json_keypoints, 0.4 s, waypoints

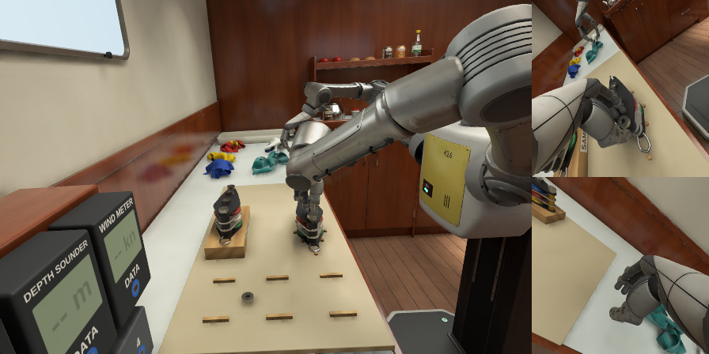R 501 -424 975, 0 0 -100, 100 0 0, 35, tips 14 25 134, 26 76 135, 7 76 135, -11 44 71. L 501 98 922, -1 2 -100, -6 100 2, 31, tips 15 -27 134, 25 -74 135, 7 -74 135, -11 -44 71. Base. Camera 592 819 1269, 3 -95 -32, -100 -1 -6
{"right": {"points": [501.0, -423.5, 1095.1, 473.4, -423.6, 975.1, 528.4, -423.5, 975.1], "thumb": [14.3, 24.9, 134.5], "index": [25.7, 76.2, 135.2], "middle": [6.7, 75.9, 135.5], "ring": [-10.9, 43.7, 71.3]}, "left": {"points": [502.2, 96.3, 1042.0, 499.4, 123.9, 922.5, 502.5, 72.9, 921.6], "thumb": [14.7, -26.9, 134.2], "index": [25.2, -74.5, 135.3], "middle": [6.5, -73.9, 135.3], "ring": [-10.7, -43.5, 71.0]}, "base": [0.0, 0.0, 0.000]}

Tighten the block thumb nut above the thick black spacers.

{"right": {"points": [500.5, -424.6, 1094.9, 473.1, -424.8, 974.9, 527.9, -424.6, 974.9], "thumb": [14.3, 24.7, 134.4], "index": [25.7, 76.7, 135.4], "middle": [6.8, 75.8, 135.8], "ring": [-10.9, 43.7, 71.0]}, "left": {"points": [500.5, 96.2, 1043.0, 485.5, 116.8, 923.0, 515.6, 75.5, 923.1], "thumb": [14.8, -26.8, 134.2], "ring": [-10.7, -43.5, 71.1]}, "base": [0.1, 0.2, 0.000]}
